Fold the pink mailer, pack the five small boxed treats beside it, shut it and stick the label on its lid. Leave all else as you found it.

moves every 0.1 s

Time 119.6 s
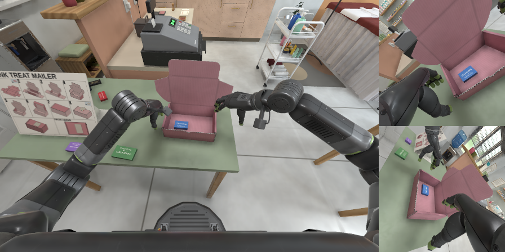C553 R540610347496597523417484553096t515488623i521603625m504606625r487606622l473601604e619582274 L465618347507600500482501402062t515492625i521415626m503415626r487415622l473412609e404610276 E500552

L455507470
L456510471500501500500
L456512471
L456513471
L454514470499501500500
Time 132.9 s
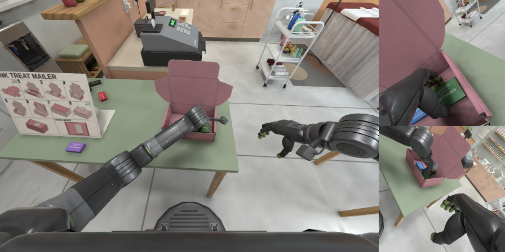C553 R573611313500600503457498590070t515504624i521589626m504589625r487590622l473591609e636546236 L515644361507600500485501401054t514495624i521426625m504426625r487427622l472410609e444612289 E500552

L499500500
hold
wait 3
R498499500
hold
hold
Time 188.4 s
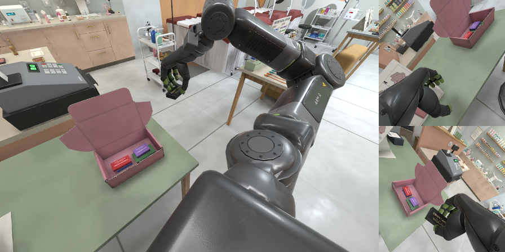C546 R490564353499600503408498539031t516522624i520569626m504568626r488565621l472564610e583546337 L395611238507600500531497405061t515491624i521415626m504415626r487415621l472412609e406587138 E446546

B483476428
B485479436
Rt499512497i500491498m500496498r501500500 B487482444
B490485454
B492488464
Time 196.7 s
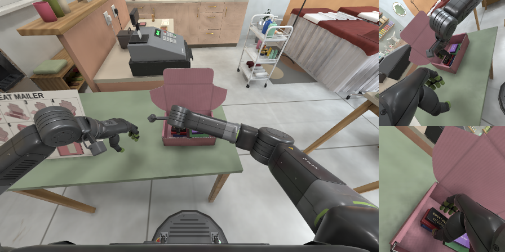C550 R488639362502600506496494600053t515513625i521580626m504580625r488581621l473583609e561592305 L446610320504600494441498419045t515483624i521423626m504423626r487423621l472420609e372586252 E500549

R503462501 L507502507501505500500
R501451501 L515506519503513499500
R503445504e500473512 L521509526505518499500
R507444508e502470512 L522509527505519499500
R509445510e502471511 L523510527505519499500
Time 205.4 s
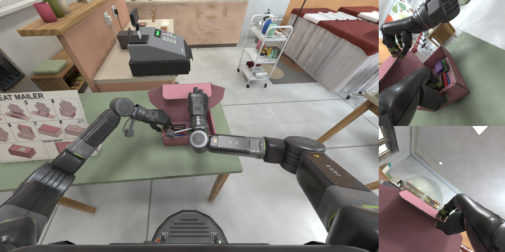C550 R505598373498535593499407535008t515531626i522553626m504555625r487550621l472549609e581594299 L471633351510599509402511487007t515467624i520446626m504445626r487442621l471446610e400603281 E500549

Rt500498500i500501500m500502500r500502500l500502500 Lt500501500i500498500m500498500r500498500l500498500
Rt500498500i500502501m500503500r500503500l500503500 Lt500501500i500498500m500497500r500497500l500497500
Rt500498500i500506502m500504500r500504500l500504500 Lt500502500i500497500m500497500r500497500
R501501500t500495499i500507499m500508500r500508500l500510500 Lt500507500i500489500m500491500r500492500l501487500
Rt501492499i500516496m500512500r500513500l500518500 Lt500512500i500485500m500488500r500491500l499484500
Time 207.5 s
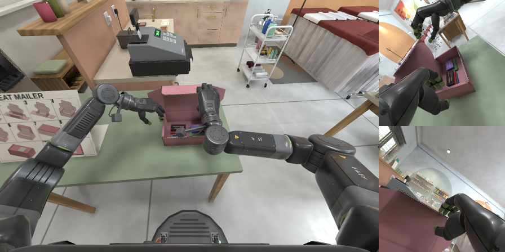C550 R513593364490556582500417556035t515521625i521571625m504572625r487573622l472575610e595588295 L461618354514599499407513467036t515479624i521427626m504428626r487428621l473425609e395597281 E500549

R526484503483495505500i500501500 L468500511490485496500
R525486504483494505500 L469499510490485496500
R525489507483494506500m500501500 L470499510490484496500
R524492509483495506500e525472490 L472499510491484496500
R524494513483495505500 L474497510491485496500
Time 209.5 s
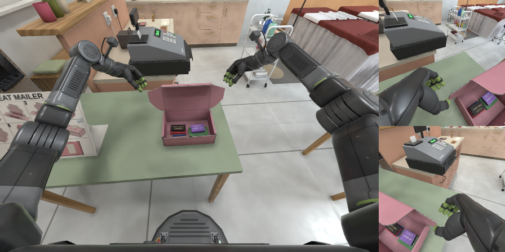C551 R545596393448581473479518596036t515521625i521572625m504573625r487573622l472575610e590559306 L447593388562575475487478403036t515479624i521427626m504428626r487428621l473425609e403578300 E500549

R501503501
L501498498500499500500
hold
R500499499500500500500
L500500499
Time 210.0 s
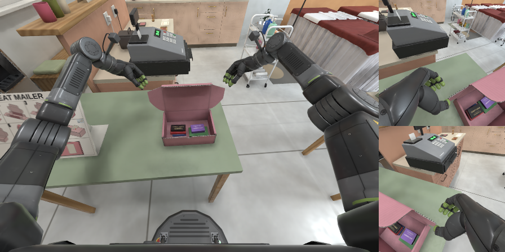C551 R546597394447580471479520596036t515521625i521572625m504573625r487573622l472575610e588559308 L448592388563574476490477403036t515479624i521427626m504428626r487428621l473425609e404577300 E500549

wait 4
R500499498 L500499498
hold
R500499498
L500498498
hold
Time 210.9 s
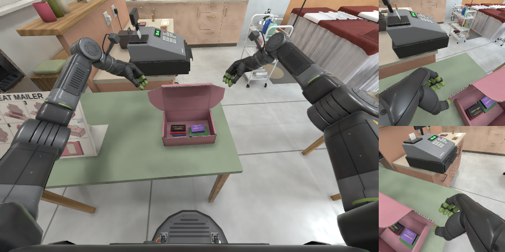C551 R545597393447580471479520596036t515521625i521572625m504573625r487573622l472575610e588559308 L448592388563574476490477403036t515479624i521427626m504428626r487428621l473425609e404578300 E500549

hold
R496504495501500500500 L505505496502500500500
R489513489503500500500 L513515491503500500500
R484520486504500500500 L517521488503500500500
R483521487 L518521489
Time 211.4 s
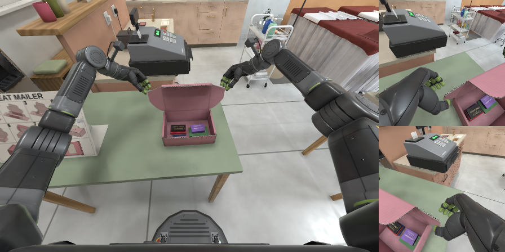C551 R542602391448581474479517596036t515521625i521572625m504573625r487573622l472575610e593563305 L452597385563575478490480403036t515479624i521428626m504428626r487428621l473425609e403583297 E500549

R487515492 L513514493
R494508496 L506507496
hold
hold
hold
R500498499t500504500i500496500m500496500r500497500l500497500 Lt500496500i500505500m500505500r500503500l500504500
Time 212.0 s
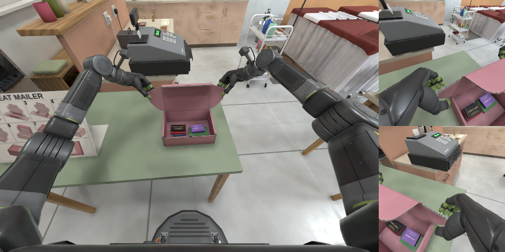C551 R538607389447581474479517596036t515521625i521572625m504573625r487573622l472575610e594566304 L455601384563575478490480402036t515479624i521428626m504428626r487428621l473425609e403586295 E500549

Rt500506500i500495500m500495500r500495500l500496500 Lt500494500i500507500m500506500r500505500l500506500
Ri500495500m500495500r500495500l501495500 Li500507500m500506500
Rt500505500i500495500m500495500r500495500l501495500 Lt500495500i500507499m500506499r500505500l500505500
Rt500505500i500495500m500495500r500495500l500495500 L501499499t500496500i500507499m500506499r500505500l500505500
Rt500505500i500495500m500495500r500495500l500495500 Lt500496500i500506500m500506500r500505500l500505500
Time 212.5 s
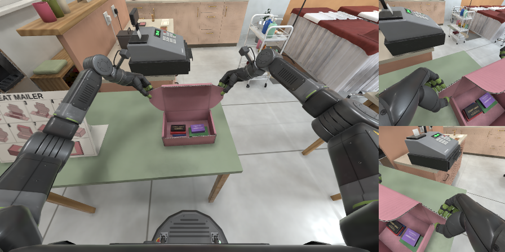C551 R538607389447581474479517596021t515529625i521565626m504565625r487566622l473568610e593566304 L455601384563575478490480402019t515471624i521438625m504437625r487435621l473433609e403586296 E500549

Rt500505500i500494500m500495500r500495500l500494500 Lt500496500i500504500m500505500r500505500l500504500
Rt500505500i500495500m500495500r500495500l500494500 Lt500496500i500504500m500505500r500505500l500504500
Rt500505500i500494500m500495500r500495500l500494500 Lt500495500i500505500m500506500r500505500l500504500
Rt500505500i500494500m500495500r500495500l500494500 Lt500495500i500502500m500505500r500505500l500504500
Rt500505500i500494500m500495500r500495500l500494500 Lt500495500i500499500m500506500r500505500l500504500
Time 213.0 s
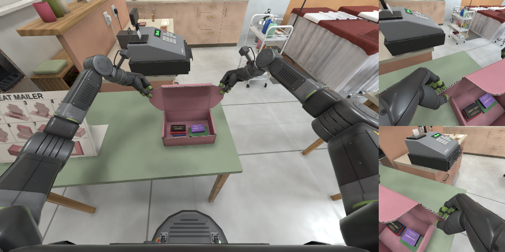C551 R538607389447581474479517596007t515536625i521557626m504558626r487559622l472559610e593566304 L455601384563575478490480402007t515466625i521444626m504444626r487442622l473439609e403586296 E500549

Rt500505500i500494500m500494500r500495500l500494500 Lt500495500r500505500l500504500
R500499497500502500500t500502500i500498500m500494500r500495500 L500499497500499500500t500495500m500501500r500505500l500504500
R501499492500508499500t501512496i500493497m500498499r500494500l501496499e515496492 L501499492500492501500t500494498i500504499m501503498r500506500l500507500
R501499486500514499500t502522490i499488494m501497497 L502499487500486501500t502484494i500510497m501506497l500506500e486506487
R499499483500518499500t503530485i499487493m501495496 L504499484500482501500t503476488i499514494m501510495
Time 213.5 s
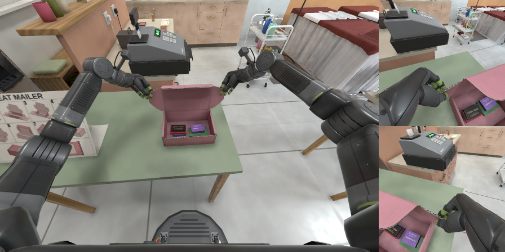C551 R539606386446582480489517598000t515539625i521552626m504553625r487550622l473551609e599564301 L455601382564576485500480402000t515460624i521446625m504446626r487451622l472447609e400588292 E500549

R497499483500518499500i499486493r501495498 L506499484500482501500t503474487i499513494m501511494l500502500
R495498484500518499500t503528487i498483492m500492496r501494497l500498500 L508499485500481501500t503475488m501512494r500501500l500502500
R492498485500518500500t503527488 L510498487500482501500i500513495
R488498485500519500500 L513498487500482500500
R485498486500517500500 L514498488500484500500
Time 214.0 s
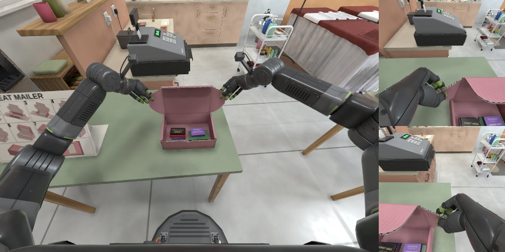C550 R538606380445583499522516596000t515540624i528551625m504553625r487550622l473549609e608561295 L456601376563578507533482407000t515459623i521446625m504447626r487453621l473450609e396591288 E500549

R487498491500509501500t505529487i491484493 L512499492500490499500
R491499496500503501500
Lm500509496
hold
hold
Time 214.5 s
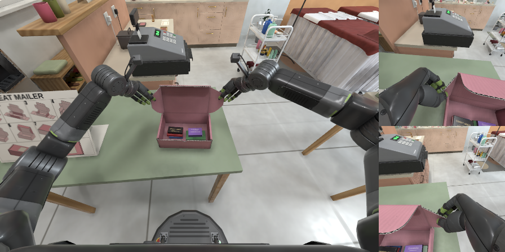C550 R536606378445583504531516594000t514540624i524552626m504553625r486551622l473549609e608561295 L458600375562577514542482411000t518459624i521444625m503449625r487452622l473450609e397592288 E500549

R492500496500503501500t506525489i496484492m501494497r502493497 L508500497499498500500t499479491i499513495m501507497
R487500492500510500500t506522491i496485493m501494498r502494497 L513500494499491500500t499482492i499512495m501506497
R484500490500515500500t506520492i498487494m500495498e492497507 L517500492499487500500t498483493i499511496m501505497
R482500491500517500500t505519493i501489496m500496499r501496498 L518500492499485500500t497485494i499511496
R481500493500517499500t503518493i497486495m500498499r500500501 L519501494499485500500t496486495i500511497m501505498
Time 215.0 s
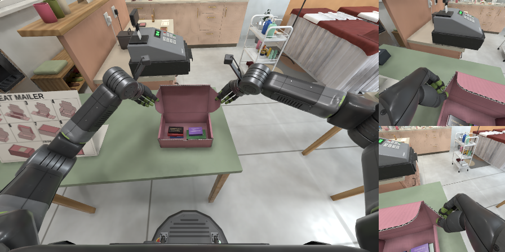C550 R532606375447583517551515585000t516540624i521555626m504552625r488546620l473549609e607560297 L461600373556578526560483422000t518460624i520443626m504449625r487452622l473450609e402594291 E500549

R480500493499516499500t503517493i499487495r500501501 L520502495499485500500i500511496
R479501494499516499500 L522502496499485500500t495487495m500505498
R477501496499516500500t503516494i500486495m500499500r500499500 L523502497499485500500t494487495i500511496
R479501498500512500500t501515495r500499500 L520502498499490499500t493488495
Rt499515495 L515503498499497499500
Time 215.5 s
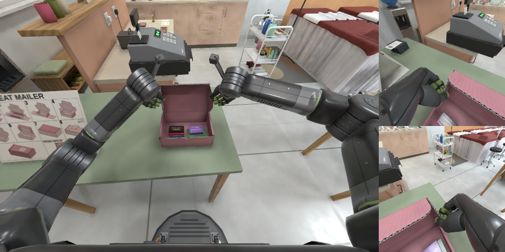C550 R526605374456584531572513568000t520540624i521558628m504553625r488547621l473549609e598561303 L467600372545579541580484442002t520460624i520439626m503447626r487452622l473450609e413595296 E500549

Rt497514495 Lt491489496
hold
Rt496514495
R493502498 L508503498500504498500t491488495
R493506492505497502500 L508508492505504498500e492508491
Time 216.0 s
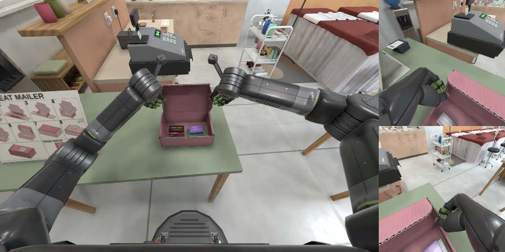C550 R526605373456584532573512567000t520540624i521559628m504553626r488546621l473549609e597561304 L467600372545579542580485442002t519461624i520439627m503447626r487452622l473450609e414596297 E500549

R494511483512497502500t495515495i499482494r500499500 L509513484512504499500
R494517476517497502500e514518488 L510518477517504500500
R494520475519497502500 L511520476519504500500t498485494
R495523478519497503500 L511522478519505500500
R496525481518496502500t495514494 L510524482518505501500
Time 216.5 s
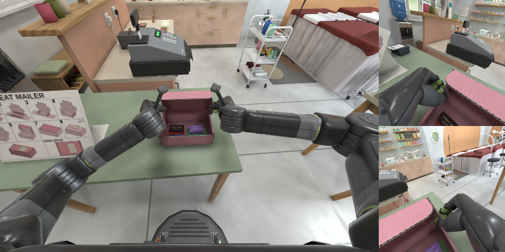C550 R526611365455568557573491568001t518540625i520559628m504554626r488546621l473549609e603569299 L468605362543563565580507441002t520460624i520438627m503448626r487452622l473450609e407604286 E500549

R497527483517496501500t499516493i500483494m500495497 L508526484518505502500
R498528484517496501500e504537481 L507526486518505502500e487513472
R499529486517495500500e504540477 L506527488517506503500
R500529488517494498500e503539475 L505527489517507504500
R500526491518494497500e501534476 L503525491517507505500t495488495
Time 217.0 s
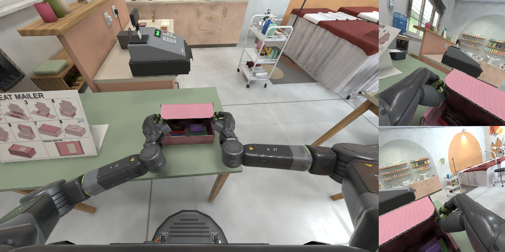C550 R527621359452547574569468565001t521541624i521561628m504552625r488545621l473549609e606587288 L469616355543541580576531443001t520459624i520437627m503448626r487452622l473450609e401611271 E500549

R501525492518494496500m500498499e499530477 L502523493517507506500
R500519494512495497500e499520484 L503517496511506505500
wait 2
R498504500
hold
Rt497510497i500488497m501500500
Rt499502500i500498500m500499500
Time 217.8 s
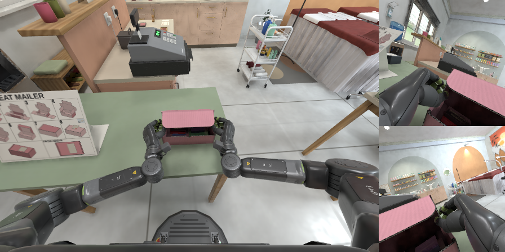C550 R528626357451537579567457561002t522540624i521562628m504552624r488545621l473549609e605596282 L469620352545532583572542445002t520460624i520438627m503448626r487452622l473450609e399613266 E500549

Rt500499500i500501500m500501500r500501500l500501500
Rt500499500i499501500m500501500r500502500l500502500 L504501501500502501500
Rt499498499i500500499m500502499r500503500l500503500 L503501501
Rt499498499i500504500m500503500r500503500l500503500
Rt496493499i500505497m500508500r500507500l499509500
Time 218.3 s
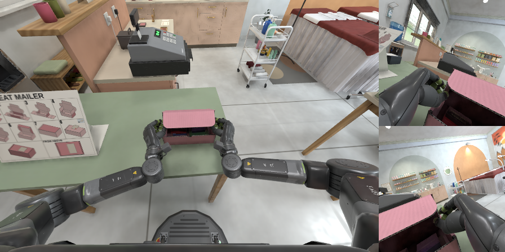C550 R527626357450537578565457562008t523537624i521565629m504554624r488548621l473552609e606595281 L469621352545532584572542445001t519460624i521439627m503449626r487452622l473450609e399613266 E500549

Rt493485500i500509496m500513501r500518501l500514500
Rt493486500i500507494m500512501r500515501l500514501
Rt496494500i501506495r500509500
Ri501502497r500506500l500507500
Rt499502500i501499499
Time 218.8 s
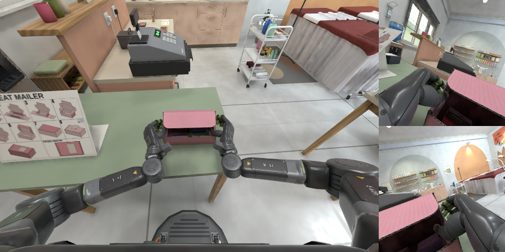C550 R527627357450538578565457563033t516523624i521574622m504568625r488564621l473567610e605595281 L469621352545532583572542445001t519460624i521439627m503449626r487452622l473450609e399613266 E500549

Ri500497501
Ri500496502
Ri500495502r500501500
Ri500494501
Ri500494501
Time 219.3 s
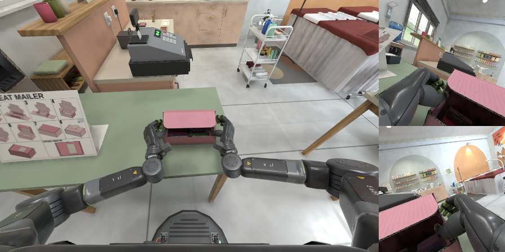C550 R527627357450538578565457563030t515525624i521571625m504568625r488569622l472571609e605595281 L469621353545532583572543445001t519460624i521439627m503449626r487452622l473450609e399613266 E500549

Ri500494500
Ri500494500
hold
R500500498i500495500
R504500494e506504490
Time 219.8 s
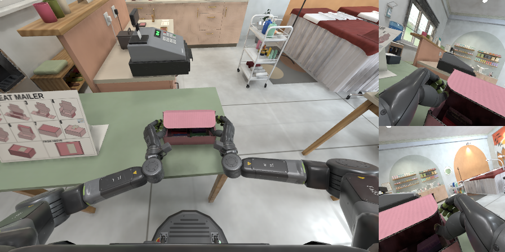C550 R528626357450538578565457563028t515525624i521569626m504568625r488569622l472571609e606595281 L469621352545532583572543445001t519460624i521439627m503449626r487452622l473450609e399613266 E500549

R509499487i500495499e510505483
R510497479 Lt497487495i499515495m501504498
R515492474
R531486476i500502500
R539484482i500504501
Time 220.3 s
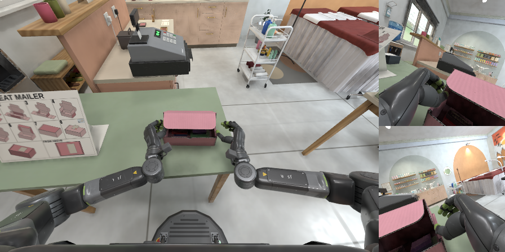C550 R538623346450538578565457563027t515525624i521565625m504568625r488569622l472571609e614594272 L470621353545532583571542444000t519460624i520441626m504449626r487452622l473450609e400613266 E500549

R526490490
R508496497
hold
hold
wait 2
R500500501
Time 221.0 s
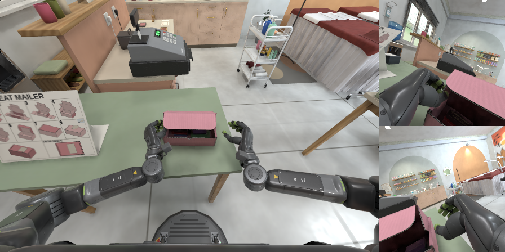C550 R542621345450538578565457563028t515525624i521568626m504568625r488569622l472571609e619590267 L470621353545533583571543444000t519460624i520441626m504450626r487452622l473450609e399613266 E500549

R499501502
hold
hold
hold
R498489502495497495500t500497500i500504500m500504500r500503500l500503500e506486505
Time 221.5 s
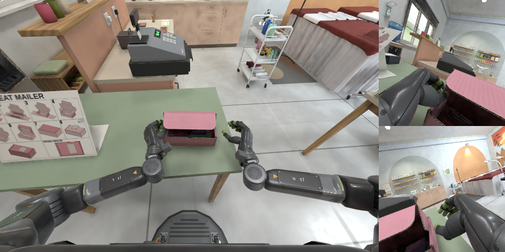C550 R542622345450539577565457563028t515525624i521568626m504568625r488569622l472571609e619590268 L470621353545533583571543444000t519460624i520441626m504450626r487452622l473450609e399613266 E500549

R495478504489494491500t500491500i500509500m500509500r500509500l500509500
R493472504486493489500t500486500i500514500m500514500r500514500l500513500
R492473503486493489500t500483500i500517500m500516500r500516500l501514500
R491474504487493489500t500482500i500518500m500518500r500516500l501513499
R490476506487492490500r500512500
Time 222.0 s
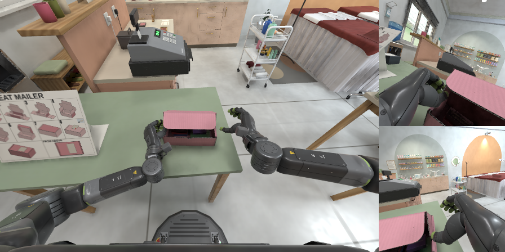C550 R539610346451562561550462578067t515506624i521588626m504588626r488588622l473589609e623577272 L470621353545533583571543444000t519460624i520441626m504450626r487452622l473450609e399613266 E500549

R489478507486492490500l499506498
R489480507486493489500e495472521
R487482506486493489500
R485484506486493489500l500502499
R481487506486493489500
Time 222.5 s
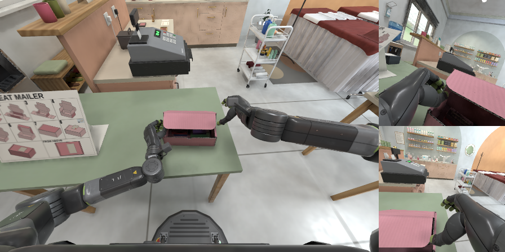C550 R533601349459584536531476592081t515499624i521594626m504595625r488595622l472595607e620564282 L470621353545533583571543444000t519460624i520441626m504450625r487452622l473450609e399613266 E500549

R478490507486493489500 Lt498487495m500502498
R477494509486493489500
R477496510486493489500
R476497510487493489500
R474497509487493490500e465482528
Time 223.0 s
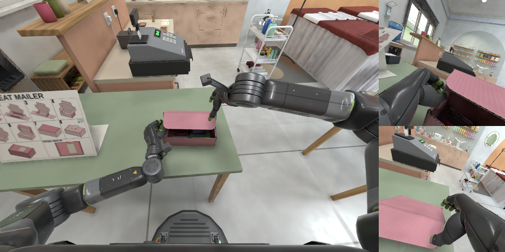C550 R522599352474596509517495598081t515499624i521594626m504595625r488595622l473594607e606556297 L470621352545533583571543444000t519460624i520441626m504450625r487452622l473450609e399613266 E500549

R473497510487493490500
R474497510487493489500
R474498510487493489500 Lm500501500
R474499509486493489500
R474500508487493489500
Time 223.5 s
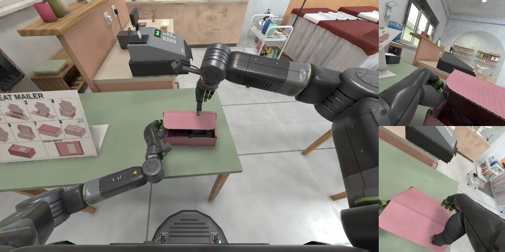C550 R510598356493598483505517598081t515499624i521594626m504595625r488595622l473594608e586549309 L470621352545533583571543444000t519460624i520441626m504450625r487452622l473450609e399613266 E500549

R475501507488493490500
R483510501492495494500
R493520495
R500525493502500500500e502510500
R502524493505501500500e505508499
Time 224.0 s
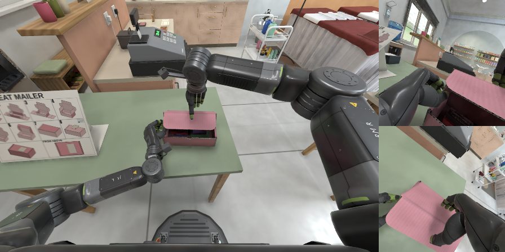C550 R504606355501597475501525597081t515499624i521594626m504595625r488595622l473594608e574550313 L470621352545533583571542444000t519460624i520441626m504450625r487452622l473450609e400613266 E500549

R502521494511500500500
R502519495517500500500
R502518499519500500500
R502519502518500500500
R501514502512500500500
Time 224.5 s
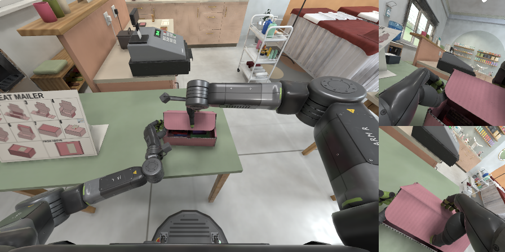C550 R505615356502600500502500600082t515498624i521595626m504595625r488595622l473594608e578555312 L470621352545533583571543444000t519460624i520441626m504450625r487452622l473450609e399613266 E500549

R500507501
Rt500502501m500499500
hold
R501501499t501503501i500499499
Ri499500500r500499500l500501500 Lt499493498i500507498m500500501
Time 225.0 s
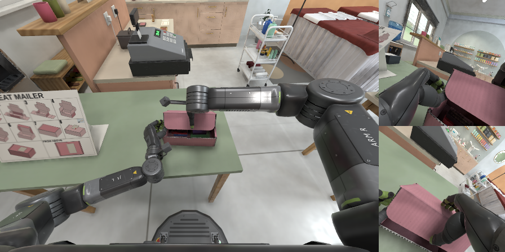C550 R505616357501600505502495600082t515498624i521595625m504595625r488595622l473594608e579556312 L470621352545533583571542444000t519460624i520441626m504450625r487452622l473450609e399613266 E500549

Rt501508501i500498501m500498500r500496500l500498501 Lt500499500i500500501m500499500
Rt500508501i500497501 Lt500501500i500499500r500499500l500499500
Lt500501500i500499500m500498500r500498500l500498500
Rt500505500i500496500m500497500 Lt500502499i500498499m500497500r500497500l500497500
Lt500502500i500497500m500497500r500496500l500496500
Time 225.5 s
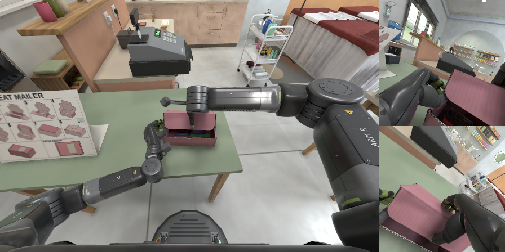C550 R505616356501600505502495600078t515501625i521594626m504594625r488591622l473592608e579556312 L470621352546533583571542444005t519462624i520439626m504447625r487450622l473448609e399613266 E500549

Rr500498500 Lt498510500i500492499m500489500r500486501l499488501
Ri500498500 Lt497512501i501491499m500489500r500482501l500482500
Rm500498500r500499500 Lt497509500i501495499m500488500r500486500
Rm500499500 Lt497505500m500493500r500492499l501493499
Rt499502500i500499500r500500499 Li500501500l500497500
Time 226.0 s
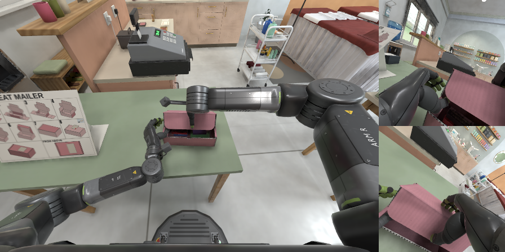C550 R505616356501600505501495600078t515501625i521595625m504594625r488591622l473592608e579556312 L470621352546533583571542444027t516474624i521431625m504433625r487432622l473430609e399613266 E500549

Rt499501500r500501500 Lt499501500i500501500
Rt499500500i500500501 L498498497
Rm500500501r500499500 L494497492
Rt500500501r499500500 L491495484
Rt500502500i500498500m500499500 L490494475
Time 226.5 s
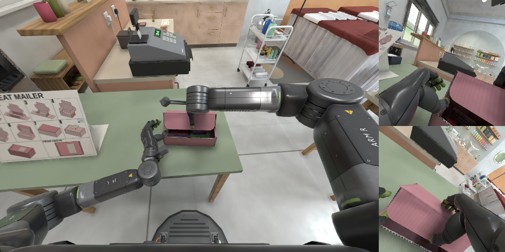C550 R505616356501600505502495600081t514499625i521595626m504595626r487591622l473592608e579556312 L467620348546533583571542444028t515475624i521432625m504432625r487431621l473429609e397612264 E500549

Rt500506501i500496500m500497500r500499500 L481490472
Rt500507501 L465486474e463475478
L452480480e454461478
L447476483e453453477
Rt500505500r500499500 L460480488
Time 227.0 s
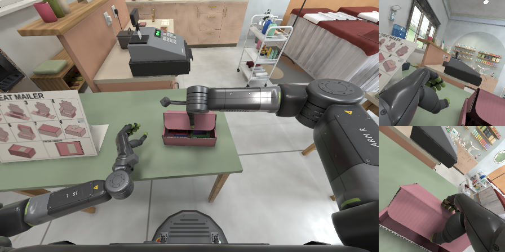C550 R505616357502600505502495600078t515501625i521594626m504594625r487591621l473592608e579556312 L447611337546533583571543444028t515475624i521432625m504432625r487431621l473429609e379598253 E500549

Rm500497500 L481489494
Ri500496501
L502498501500500500500
hold
Rr500499500
hold
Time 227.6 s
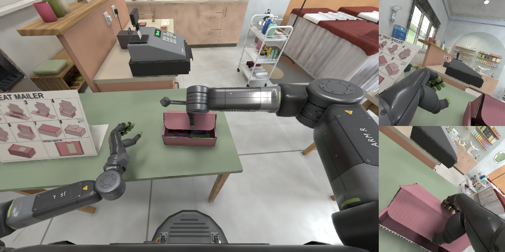C550 R505616357502600505502495600078t515502625i521594626m504594625r487591621l473592608e579556312 L444610337546533582571542444028t515475624i521432625m504432625r487431621l473429609e375593251 E500549

hold
Rt500504500 L501500500
Rt499503500i500497500
L501500500
Rt499501500i500499500m500499500
hold
